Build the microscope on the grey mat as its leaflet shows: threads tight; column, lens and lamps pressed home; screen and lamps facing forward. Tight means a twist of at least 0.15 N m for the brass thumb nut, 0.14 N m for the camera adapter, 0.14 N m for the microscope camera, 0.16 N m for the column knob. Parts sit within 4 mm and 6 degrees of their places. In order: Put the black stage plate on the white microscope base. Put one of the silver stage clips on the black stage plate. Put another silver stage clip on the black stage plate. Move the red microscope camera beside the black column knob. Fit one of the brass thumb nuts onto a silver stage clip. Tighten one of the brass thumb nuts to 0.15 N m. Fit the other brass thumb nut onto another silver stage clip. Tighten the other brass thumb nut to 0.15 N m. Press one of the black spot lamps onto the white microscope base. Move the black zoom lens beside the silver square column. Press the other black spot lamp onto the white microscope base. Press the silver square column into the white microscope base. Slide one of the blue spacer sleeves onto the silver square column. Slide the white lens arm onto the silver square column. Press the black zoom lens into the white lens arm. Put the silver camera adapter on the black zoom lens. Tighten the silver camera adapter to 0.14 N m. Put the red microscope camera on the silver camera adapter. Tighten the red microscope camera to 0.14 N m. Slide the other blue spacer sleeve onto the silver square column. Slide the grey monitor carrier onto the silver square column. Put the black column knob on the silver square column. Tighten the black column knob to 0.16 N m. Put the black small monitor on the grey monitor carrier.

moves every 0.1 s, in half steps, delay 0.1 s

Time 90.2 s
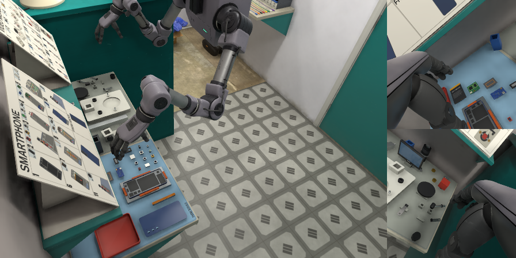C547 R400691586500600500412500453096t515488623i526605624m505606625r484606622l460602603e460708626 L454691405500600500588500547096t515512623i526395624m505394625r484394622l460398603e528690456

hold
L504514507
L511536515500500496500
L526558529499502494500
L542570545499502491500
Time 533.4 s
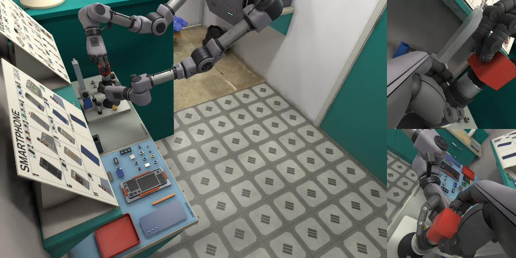C547 R406689520499600499536499407042t514518624i523575625m505575625r488542556l472539551e462665579 L407713519454523586588502547037t515478624i523426625m505426625r488457556l472460551e520673517

R500502500500564500500 Li501513498m499516495
R500502500498592501500 Li501513498m499516495
R500502500497604499500 Li501513497m499516495
R500502500497606499500 Li501513497m499516495
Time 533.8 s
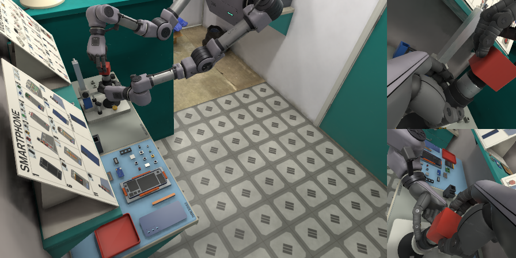C547 R406689520498600499486499401042t514518624i523575625m505575625r488542556l472539551e475676578 L407713519454523586588502547037t515478624i523426626m505426625r488457556l472460551e520673517

R498502501500604500500 Li501513497m499516495
R500502500500578500500t502516497i499491499m500492498 Li501513497m499516495
R501502502500538500500t499500500i500499500m500499500 Li501513497m499516495
R501502502501504502500t500499500i500501500m500501500 Li501513497m499516494
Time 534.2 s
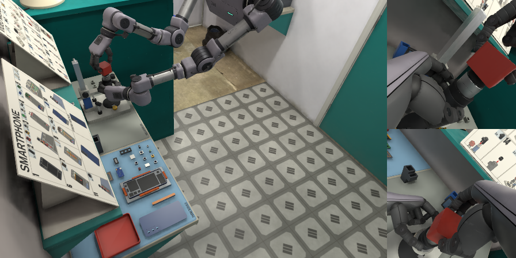C547 R406689520499600498429498429043t514517624i523575625m505575625r488542556l472539551e486678572 L407713519454523586588502547037t515478624i523426625m505426625r488457556l472460551e520673517

R501498502502486503500 Li501513497m499516494
R502498503504462502500t501500500i500501500m500501500 Li501513498m499516495
R501498502504426502500t500499500 Li501513497m499516495
R500500500503404501500t500495500i500504500m500504500 Li501513497m499516495
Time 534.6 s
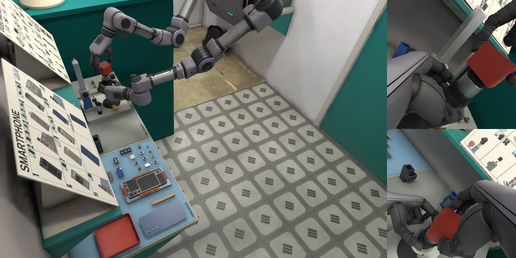C547 R406689520497600500445498416047t514516624i523578626m505578625r488542556l472539551e481678575 L407713519454523586588502547037t515478624i523426625m505426625r488457556l472460551e520673517

R500500500503396501500t500493500i501508500m500509500r500499505l500499504 Li501513497m499516495
R501498502502394499500t500491500i501512499m500511500r500498506l500498505 Li501513498m499516495
R501498502502394499500t501490500i501514499m500511500r500498507l500499506 Li501513498m499516495
R498498501502400499500t501507500i500501500m500495500r500499506l500499505 Li501513498m499516495
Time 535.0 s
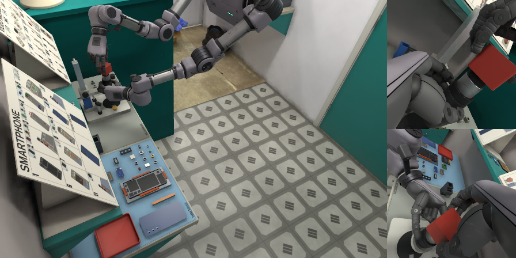C547 R407689521496600500519501402065t514508624i524588625m505587625r489540561l473538555e465667579 L407713519454523586588502547037t515478624i523426625m505426625r488457556l472460551e520673517

R498496501502410499500t501506500i500499500m500495500 Li501513497m499516495
R498496501502422499500t500506500i500498500m500495500l500500502 Li501513497m499516495
R500498500502454499500t500504500i500498500m500497499 Li501513497m499516495
Rt501516498i499492500m500491498r500501498l500501498 Li501513497m499516495
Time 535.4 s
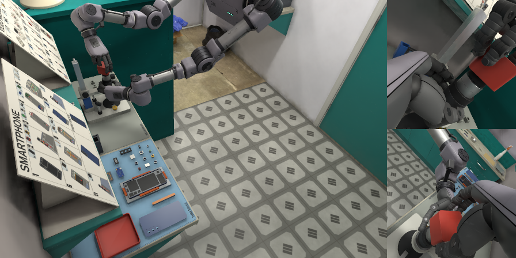C547 R406689521497600499573502432063t515510624i524590625m505586626r489540566l473537559e456649574 L407713519454523586588502547037t515478624i523426625m505426625r488457556l472460551e521673517

R503500501t502528495i499485500m500485497r500500497 Li501513497m499516494
R501500502500510500500t502530494i499486500m500484497 Li501513497m499516494
R502500499500544500500t503532493i499487499m500479496r500500497l500500498 Li501513498m499516495
R502500499497578499500t504532492i499489498m500477495r500500497l500500498 Li501513498m499516495
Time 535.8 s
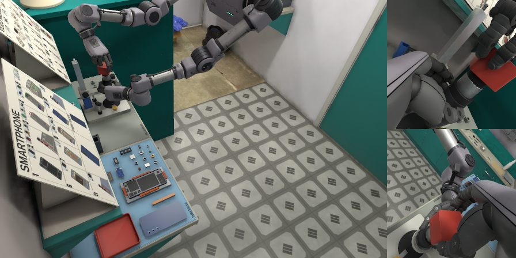C547 R406689521497600500570502429052t514515624i523578625m505586625r489540563l473538557e457654575 L407713519454523586588502547037t515479624i523426625m505427625r488457556l472460551e520673517

R504500500496598500500m500476495l500500498 Li501513497m499516495
R503500501496606500500t505532492r500500497l500500498 Li501513497m499516495
R502500499495610499500l500500498 Li501513497m499516495
R502500499495610499500 Li501513497m499516495
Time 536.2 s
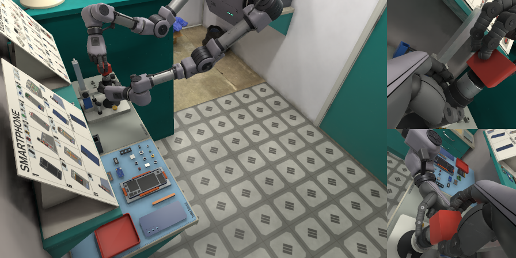C547 R406689521496600500506500400051t514516624i523578625m505585626r489540560l473538555e471673579 L407713519454523586588502547037t515479624i523426625m505426625r488457556l472460551e520673517

R503500498496612500500r500501498l500501498 Li501513497m499516495
R503500498496610500500t503529493i499490499m500480496 Li501513497m499516495
R502500499496576500500t501514498i500496499m500491498r500500499 Li501513498m499516495
R502500499498530501500t500499500i500501500m500501500r500499501l500499501 Li501513498m499516495
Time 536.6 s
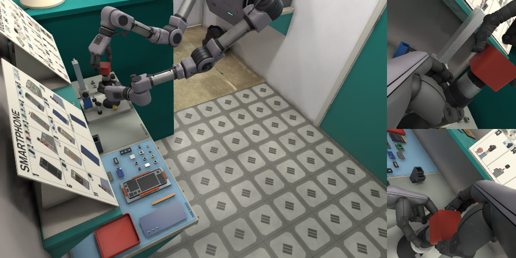C547 R406689521497600499433498426051t514516624i523578625m505584626r488541557l473539553e486678572 L407713519454523586588502547037t515478624i523426625m505426625r488457556l472460551e520673517

R500500500501498502500 Li501513497m499516494
R500500500501484502500t501499500i500501500 Li501513497m499516495
R500500500501456502500i500501500m500499500 Li501513497m499516495
R502500499503422501500t500499500i500502500m500501500 Li501513498m499516495
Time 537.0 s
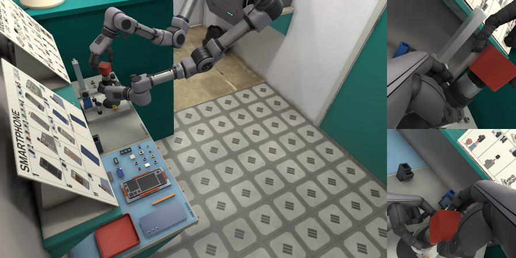C547 R406689521497600500436498423055t514513624i523579625m505586626r489540559l473538554e484678574 L407713519454523586588502547037t515478624i523426625m505426625r488457556l472460551e520673517

R500500500503402501500t500494500i500505500m500505500r500500502l500500501 Li501513497m499516494
R498498501502394499500t500490500i501509500m500508500r500500504l500500503 Li501513497m499516494
R499498503503394498500t501489500i501511501m500510500r500500505l500500504 Li501513497m499516495
R499498503502394499500t501500500i500499500m500499499r500500506l500500505 Li501513497m499516495
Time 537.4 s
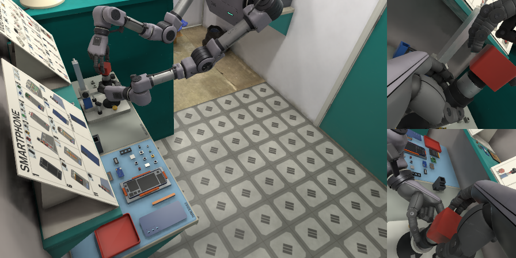C547 R406689520496600500504500400068t514506624i524586625m505592626r489540561l473538556e467670579 L407713519454523586588502547037t515478624i523426625m505426625r488457556l472460551e520673517

R500498500502404499500t500505500 Li501513498m499516495
R498498501502412499500t500505500i500497500m500496500 Li501513498m499516495
R500498500502426499500t500505500i500498500m500496500 Li501513498m499516495
R500498500502462499500t500499500i500495500m500495500 Li501513497m499516495
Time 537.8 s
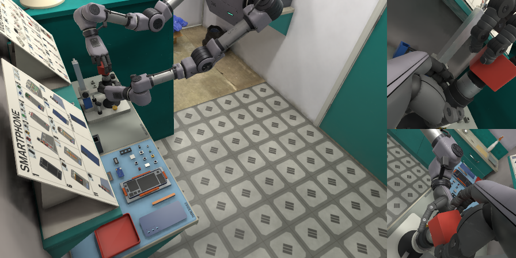C547 R406689521496600499568502427066t515507624i524585625m505590625r489540566l473538560e456651574 L407713519454523586588502547037t515479624i523426625m505426625r488457556l472460551e520673517

Rt500499500i500496500 Li501513497m499516495
Ri500495500m500495500 Li501513497m499516495
Ri500495500m500495500 Li501513497m499516495
Rm500495500 Li501513497m499516495
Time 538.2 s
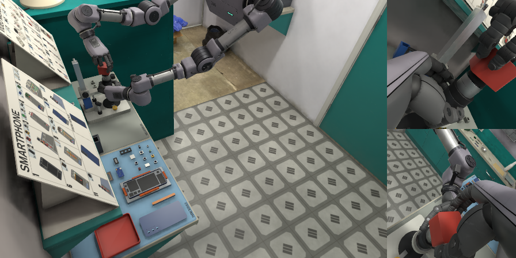C547 R406689521497600500575502434060t515506624i523578625m505584625r489540566l473538560e456649573 L407713519454523586588502547037t515478624i523426625m505426625r488457556l472460551e520673517

Ri500495500m500501500 Li501513497m499516495
R500500500498512501500t500508500m500497500r500500499l500500499 Li501513497m499516494
R498500501498544501500t501521499i499491499m500491499r500500497l500500498 Li501513498m499516495
R499502503497572499500t502532495i499486497m500485497 Li501513498m499516495
R501502502497586499500t502532494i499484496m500485496r500500497l500500497 Li501513498m499516495
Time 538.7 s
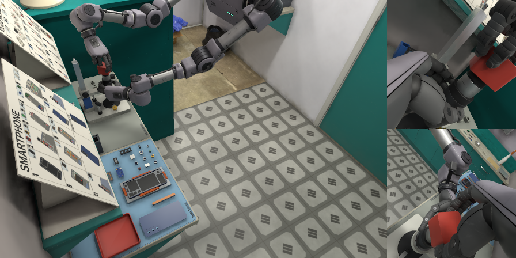C547 R406689521496600499559502419055t515510625i523577626m505582625r489540564l473538558e460660577 L407713519454523586588502547037t515478624i523426625m505426625r488457556l472460551e520673517

R502502499497594499500t503532494i498480496m500482496r500500497 Li501513497m499516495
R502502499497598499500t504530494l500500498 Li501513497m499516495
R502500499497596499500t505530494i498480496r500500497l500500498 Li501513497m499516495
R503502501496598500500r500500497l500500498 Li501513497m499516495
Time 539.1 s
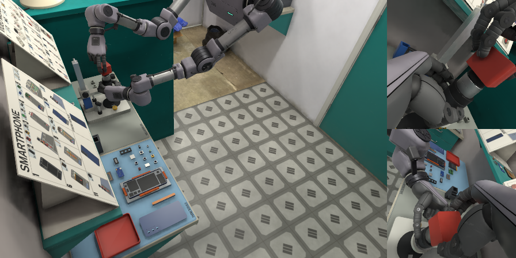C547 R406689520497600500493500400051t513512624i523576626m505581625r489540561l473538556e473675578 L407713519454523586588502547037t515479624i523426625m505426625r488457556l472460551e520673517

R501502502496598500500 Li501513497m499516495
R503502501497596499500t506531494r500501497l500501498 Li501513497m499516494
R502502499498588501500t504524496i499484497m500487497 Li501513497m499516494
R502500499500554500500t501509499i499494499m500495499r500500501l500500499 Li501513498m499516495
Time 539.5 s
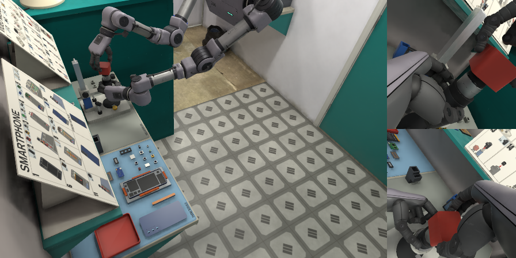C547 R406689521497600499428497430051t514513624i523576626m505581625r488541558l473539553e488678571 L407713519454523586588502547037t515479624i523426625m505426625r488457556l472460551e520673517

Rt499500500i500501500m500501500l500499501 Li501513497m499516495
R502502499501496502500t499499500 Li501513497m499516495
R502502499501482502500t500499500m500501500 Li501513497m499516495
R502500499503450501500t500499500i500501500 Li501513498m499516495
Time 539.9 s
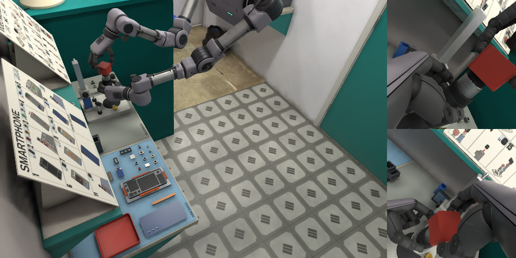C547 R406689521497600499421497439055t513511624i523578626m505583625r489540559l473538554e489678570 L407713519454523586588502547037t515479624i523426625m505426625r488457556l472460551e520673517

R503500501503418501500t500497500i500502500m500502500 Li501513498m499516495
R501500502503400501500t501494500i501508500m500506500r500500502l500500502 Li501513497m499516494
R500500500502396499500t502492500i501513500m500510500r500500504l500500503 Li501513497m499516495
R500500500503396498500t502492500i501514499m500513499r500500505l500500504 Li501513497m499516495
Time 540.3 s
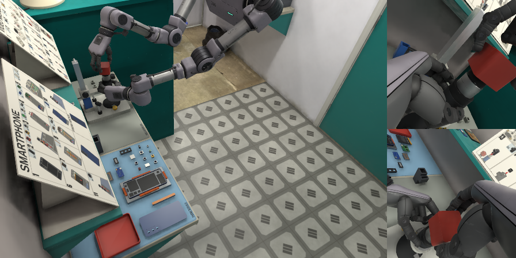C547 R406689521496600500470499405063t514507624i524583626m505587625r489540560l473538555e475676578 L407713519454523586588502547037t515478624i523426625m505426625r488457556l472460551e520673517

R498500501503398498500t501495500i501507500m500508500r500500504l500500503 Li501513497m499516495
R498498501502398499500t500498500i500501500m500501500r500500503l500500502 Li501513497m499516495
R498498501502402499500t500502500i500498500r500500502l500500502 Li501513497m499516495
R500498500502420499500t500505500i500496500m500495500 Li501513498m499516495
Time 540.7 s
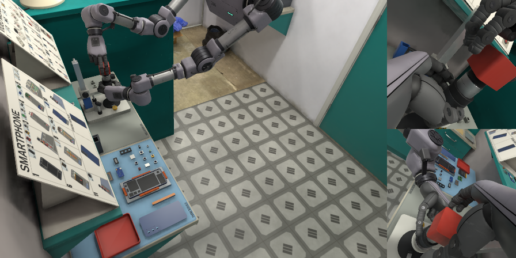C547 R406689521496600500545502411079t515501624i525593626m505596625r489540565l473538559e460660577 L407713519454523586588502547037t515478624i523426625m505426625r488457556l472460551e520673517

R500498500502442499500i500496500m500495500 Li501513498m499516495
R500500500502454499500t500505500i500495500m500495500 Li501513498m499516495
R499498498500458500500t500504500i500495500m500495500 Li501513497m499516495
R500498500501464502500t500504500i500495500m500495500 Li501513497m499516495
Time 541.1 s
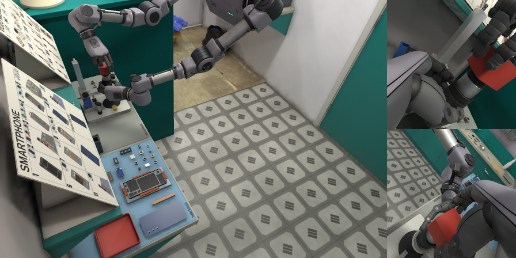C547 R406689521497600499579502439068t515506624i524588625m505590625r489540566l473538560e454643572 L407713519454523586588502547037t515478624i523426625m505426625r488457556l472460551e520673517

R501498502501482502500t500504500i500495500m500495500 Li501513497m499516495
Rt500499500i500495500m500495500 Li501513497m499516495
Ri500495500m500495500 Li501513497m499516495
Ri500495500m500495500 Li501513497m499516494
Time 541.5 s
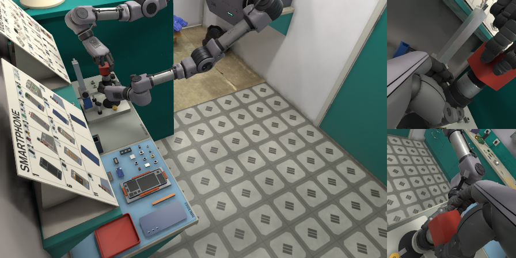C547 R406689521496600499586503449060t515508624i524582625m505584625r489540566l473538560e454638571 L407713519454523586588502547037t515478624i523426625m505426625r488457556l472460551e520673517

Ri500501500m500495500 Li501513497m499516494
Ri500501500m500495500 Li501513497m499516494
R500502500500506500500m500498500 Li501513497m499516495
R499502498500526500500t500510500i500495500m500496499r500500499l500500499 Li501513498m499516495
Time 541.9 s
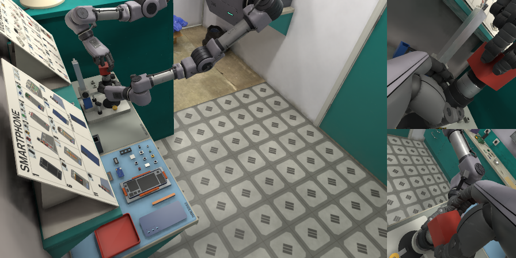C547 R406689521496600499585503447059t515507624i524582626m505579626r489540566l473538560e454640571 L407713519454523586588502547037t515479624i523426625m505426625r488457556l472460551e520673517

R498502501499542498500t501522498i499488499m500491498r500500497l500500497 Li501513498m499516495
R501500502497548499500t502533495i499482498m500486496 Li501513498m499516495
R500500500498552501500i499482497m500486496r500500497 Li501513497m499517494
R499500498497572499500t501530493i498479496m500482495r500500497l500500498 Li501513497m499516495
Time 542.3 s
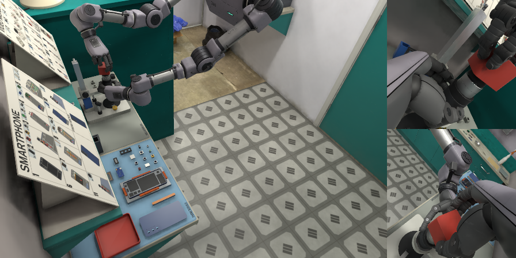C547 R407689521497600500561502421049t516514625i523579626m505577625r489540563l473538557e458657576 L407712519454523586588502547037t515478624i523426625m505426625r488457556l472460551e520673517

R497500499497594499500m500482495l500500498 Li501513497m499517494
R498502501496604500500r500500497l500500498 Li501513497m499516494
R497500499496608500500r500501497l500500498 Li501513497m499517494
R497500499496608500500 Li501513497m499516494
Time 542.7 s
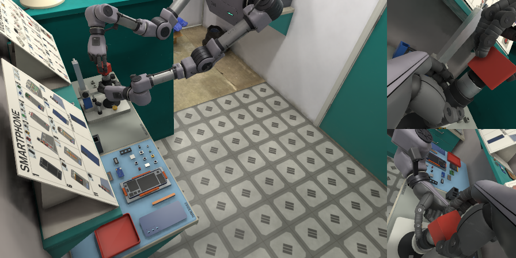C547 R407689520497600499491499400049t516514624i523578625m505576625r489541559l473538555e472674579 L407712519454523586588502547037t515478624i523426625m505426625r488457556l472460551e520673517

R497500499498606501500r500501497l500501498 Li501513497m499516495
R498500501498608501500 Li501513497m499516495
R499500503498596501500t501525495i499485497m500486496r500501499 Li501513497m499516495
R499500503499556503500t500509499i500494499m500495499r500500501l500499500 Li501513498m499516495
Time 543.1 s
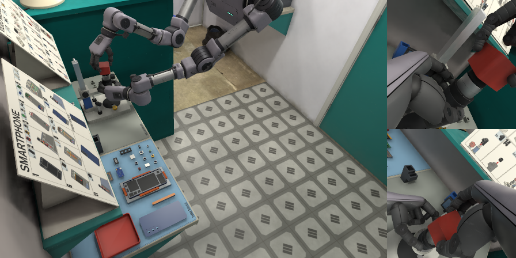C547 R406689520497600499424497435049t515514624i523578625m505576625r488542556l473539553e488678571 L407712519454523586588502547037t515478624i523426625m505426625r488457556l472460551e520673517

R501500502501520502500t500499500i500499500m500499500l500499501 Li501513498m499516495
R499500503503496501500t500499500i500501500m500500499 Li501513498m499516495
R499500503503480501500t500499500m500500499 Li501513497m499516495
R501500502503448501500t500499500 Li501513497m499516495
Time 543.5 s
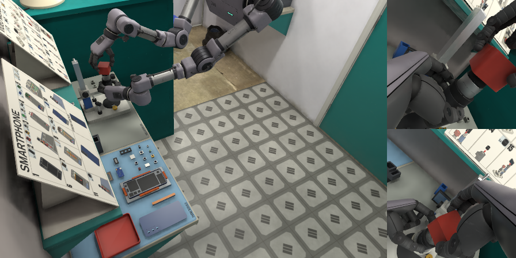C547 R406689520497600499422497438053t516512624i524581626m505578625r488542558l473538554e489678570 L407713519454523586588502547037t515478624i523426625m505426625r488457556l472460551e520673517

R501500502503416501500t499497500i500501500m500502500 Li501513497m499516495
R499500503503400501500t499494500i500505500m500506500r500499502l500500502 Li501513497m499517494
R499500503503396501500t498491500i501510500m500511500r500499505l500500503 Li501513497m499516495
R500500500503396498500t498489499i501512499m500513500r500499506l500500504 Li501513497m499516494
